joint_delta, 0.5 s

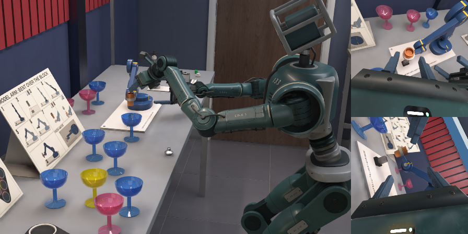R joints 41 52 -46 100 -125 2 -75, 616 -186 134, 81 58 9, -1 -14 99, 90. L joints 74 1 -44 69 -142 73 16, 670 -48 183, 67 -41 -62, -52 -85 0, 51. Torso joints 279. Base. Camera 156 1937 798, 17 -93 -34, -98 -18 2

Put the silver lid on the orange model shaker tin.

R500500500499500500500500 L413631536719559567490498 B500500500
